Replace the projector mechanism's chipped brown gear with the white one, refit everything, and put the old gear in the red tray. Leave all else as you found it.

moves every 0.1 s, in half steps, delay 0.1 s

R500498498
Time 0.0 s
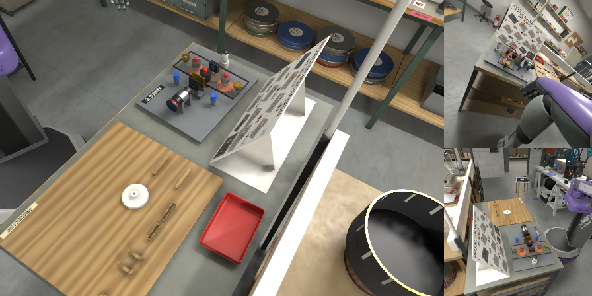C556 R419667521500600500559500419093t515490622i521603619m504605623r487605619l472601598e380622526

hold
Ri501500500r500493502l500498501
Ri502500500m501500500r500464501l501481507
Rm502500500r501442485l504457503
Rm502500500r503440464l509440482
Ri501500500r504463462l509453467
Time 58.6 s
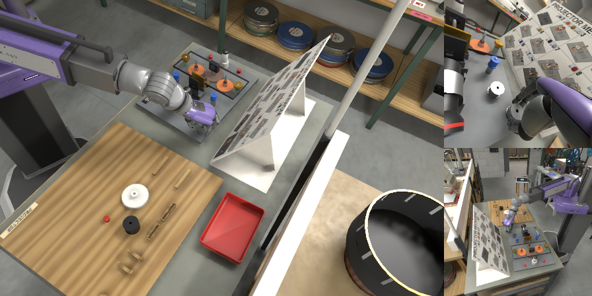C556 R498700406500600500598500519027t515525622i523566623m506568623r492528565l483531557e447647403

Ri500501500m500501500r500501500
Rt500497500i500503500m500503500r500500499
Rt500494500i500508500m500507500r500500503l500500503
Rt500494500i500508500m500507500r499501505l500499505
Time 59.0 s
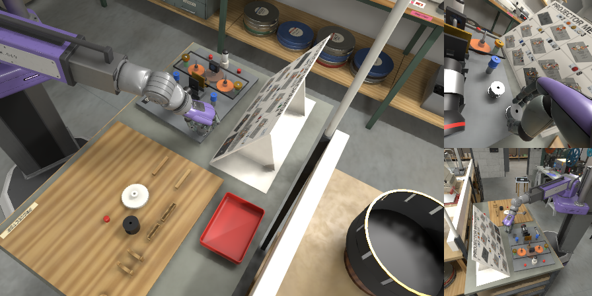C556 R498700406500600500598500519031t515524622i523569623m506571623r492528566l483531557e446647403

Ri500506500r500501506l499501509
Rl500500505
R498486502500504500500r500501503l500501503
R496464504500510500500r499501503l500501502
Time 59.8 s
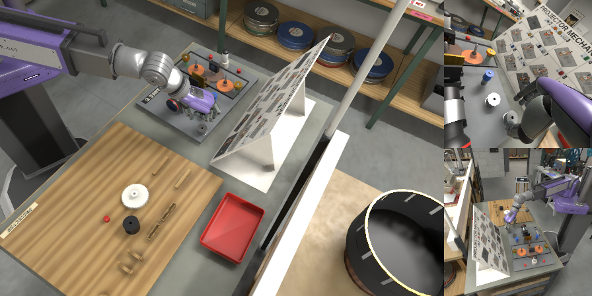C556 R496688411500600500600500503043t515518622i523576623m506577623r491531576l482532567e445639409

R477458586500542500500
R475474596500542500500
R472484606500542500500l500500501
R467490615500542500500
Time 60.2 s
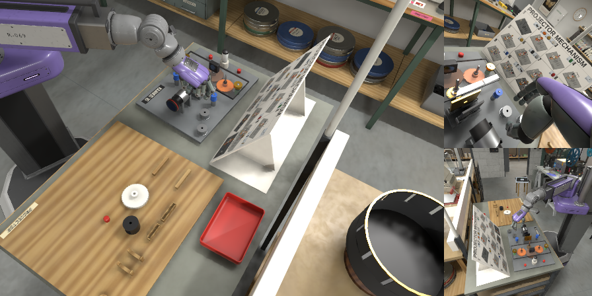C556 R492681428500600500597500474043t515518622i523576623m506577623r491531578l482533570e440632429

R465492617500542500500
R465492615502544500500
R469494615502544500500
R471500617502542500500
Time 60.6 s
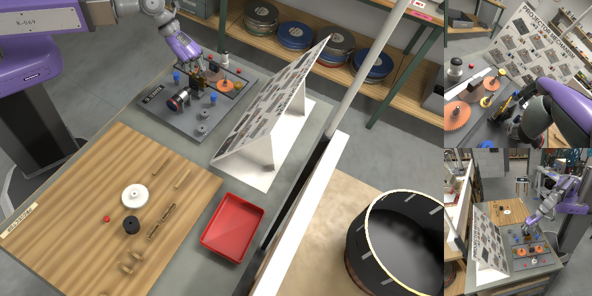C556 R486679450500600500585500447043t515518622i523576623m506577623r491531578l482533570e436630453

R473506616500542502500
R475510610500540502500
R479520592500540502500
R483532570502538502500
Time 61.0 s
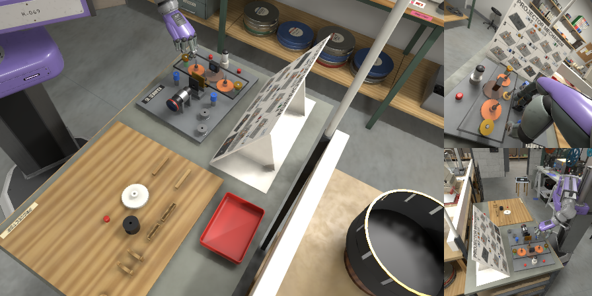C556 R481681473501600499567499426043t515518622i523576623m506577623r491531578l482533570e436631478

R489536543502532502500
R496532520502522502500
R498524506500512502500
R500512500500506502500
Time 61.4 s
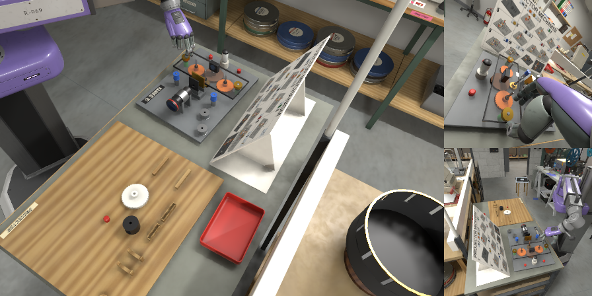C556 R480687481500600500551500414043t515518622i523576623m506577623r491531578l482533570e439636490

R502504498
hold
R502500496502500500500
hold
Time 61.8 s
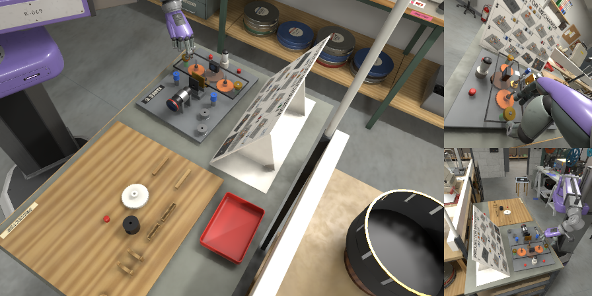C556 R480689481499600500550500413043t515518622i523576623m506577623r491531578l482533570e441638491

hold
hold
R500510498
R500522498t500501500i500499500m500498500
R500530498t500505500i500495500m500494500
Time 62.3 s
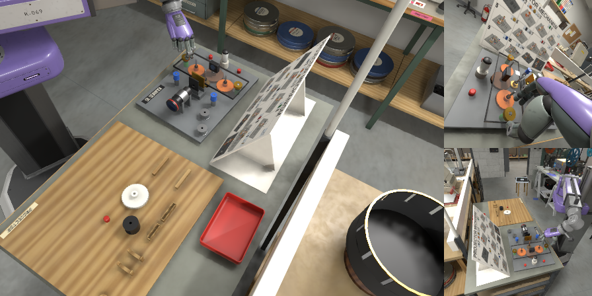C556 R480689481500600500550500413043t515518622i523576623m506577623r491531578l482533570e441638491

R500526498t500508500i500492500
R498516498t500509500i500496500m500494500
Rt500503500i500496500m500494500
Rt500503500i500496500
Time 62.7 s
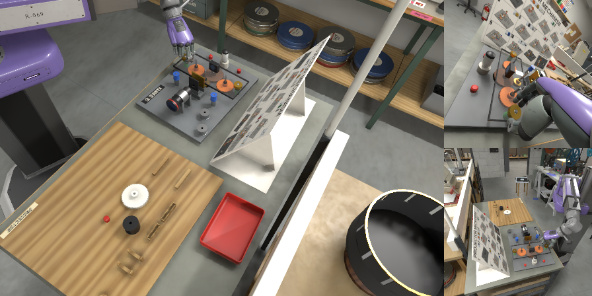C556 R480694481500600500550500413030t515525622i523570623m506570623r491531578l482533570e441642491

R500498498t501503499i500498500m500498499r500500499
Rt501513496i499494499m500494497r500499496l501499497
Rt502516495i499493498m500492497
R500498498500496500500t501512497i500495499m500494498r500499496l502499496
